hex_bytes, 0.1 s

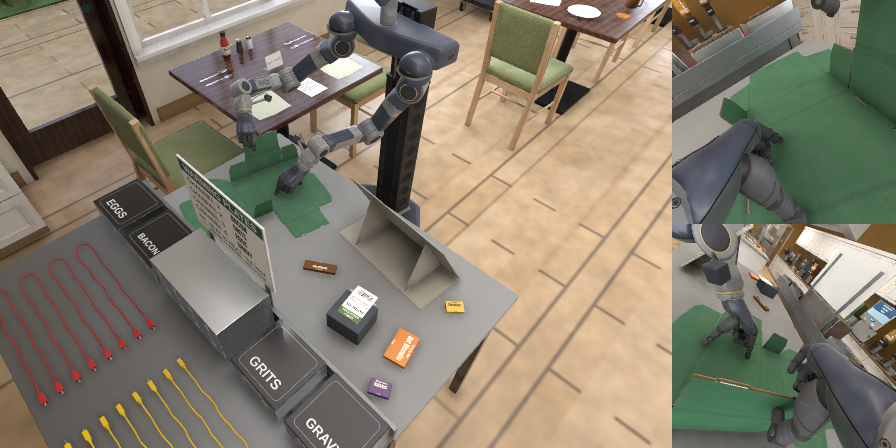R -327 1118 1401, 5 97 -25, 21 -26 -94, 32, tips 15 14 109, 15 79 109, 6 43 74, -10 40 67, -21 39 60. L -196 1241 1304, -14 97 19, 81 1 58, 68, tips 10 12 123, 16 -99 126, 6 -44 73, -9 -41 64, -21 -39 59. Base. Camera 2035, 0 75 67, 100 0 0

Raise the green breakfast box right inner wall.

8197997F485881178FB137F27EE7FB8007F380D800800800800800800800800800800800800800800800512800800800800800800800800800800800800800800800800800800
